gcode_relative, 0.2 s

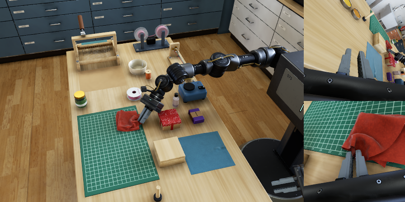R 879 -96 842, 66 43 -62, 41 -89 -17, 8. L 511 423 929, 86 -27 -43, 4 -81 59, 16. Camera 1067 797 1816, -19 -71 -68, -97 26 0

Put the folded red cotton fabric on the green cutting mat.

T1 G91 G1 X0.0 Y0.0 Z0.0 A0.0 B0.0 C0.0 S5.2
